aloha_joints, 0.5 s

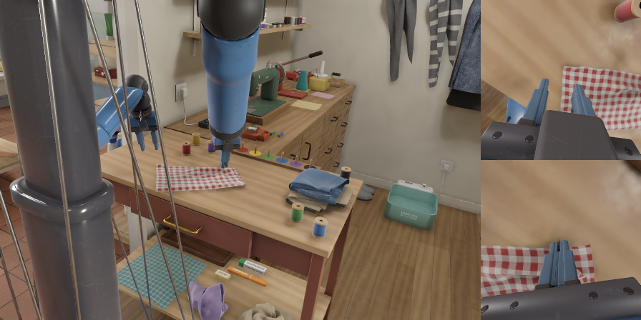R joints -28 33 53 2 -79 163, 584 57 840, 10 9 -99, 70 -72 0, 2. L joints 9 -9 123 2 -100 24, 415 263 916, 25 0 -97, 53 -84 13, 36. Torso joints 738. Base. Camera -492 -530 1419, 82 40 -42, 46 -88 7
[0.166, -0.161, 2.149, 0.041, -1.743, 0.424, 0.38, -0.483, 0.580, 0.926, 0.035, -1.377, 2.851, 0.02, 0.738, 0.000, 0.000, 0.000]

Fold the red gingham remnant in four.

[0.166, -0.179, 2.086, 0.041, -1.662, 0.421, 0.38, -0.483, 0.606, 0.802, 0.035, -1.280, 2.848, 0.03, 0.761, 0.000, 0.000, 0.000]
